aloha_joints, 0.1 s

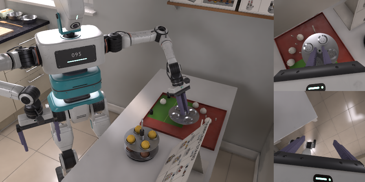R joints 112 55 -115 116 -82 79 -124, 409 -251 938, 0 0 -100, 1 -100 0, 128. L joints 88 96 -105 113 -113 54 40, 421 512 865, 41 11 -91, 26 -96 0, 22. Torso joints 365. Base. Camera 1292 -236 1758, -74 37 -56, 44 90 2
[1.536, 1.677, -1.841, 1.970, -1.979, 0.939, 0.707, 0.17, 1.955, 0.968, -2.013, 2.016, -1.424, 1.372, -2.164, 1.00, 0.365, 0.000, 0.000, 0.000]

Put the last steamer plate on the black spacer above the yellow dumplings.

[1.615, 1.704, -1.793, 2.002, -1.917, 1.054, 0.661, 0.12, 1.958, 0.968, -2.016, 2.017, -1.423, 1.371, -2.164, 1.00, 0.365, 0.000, 0.000, 0.000]
